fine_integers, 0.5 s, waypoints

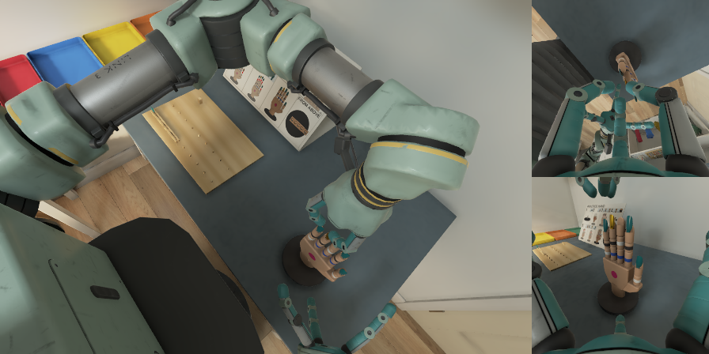R 356 -147 164, 76 64 0, 56 -66 -50, 142, tips 0 -109 127, 96 55 129, -96 55 129. L 411 -59 272, 0 0 -100, 100 -3 0, 20, tips 0 18 146, 15 -9 147, -16 -9 146. Base. Camera 199 -54 690, 38 29 -88, 75 -65 11
35644,-14721,16385,-17760,-1566,-14594,14210,0,-10910,12736,9563,5526,12856,-9562,5525,12857,41137,-5937,27220,22557,21853,46,2001,0,1798,14647,1548,-902,14681,-1564,-914,14644,0,0,0

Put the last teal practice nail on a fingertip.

35668,-14642,16382,-17782,-1583,-14596,14210,0,-10917,12729,9529,5502,12890,-9527,5501,12891,39368,14147,25325,22438,21947,148,1968,0,1810,14647,1569,-899,14679,-1569,-929,14640,-12,10,2
